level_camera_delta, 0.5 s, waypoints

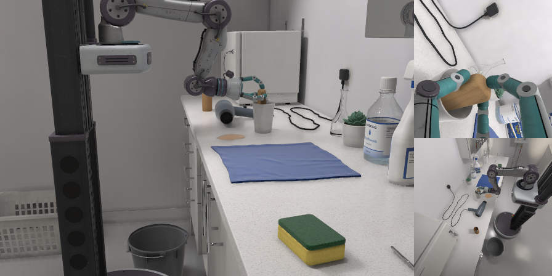R 181 179 1342, 98 11 18, 21 -52 -83, 28, tips 0 -25 123, 10 6 118, -22 13 123. Camera 1178, 0 24 97, 100 1 0

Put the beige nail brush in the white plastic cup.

R500511500500500500485t499514494i499498499m514485492
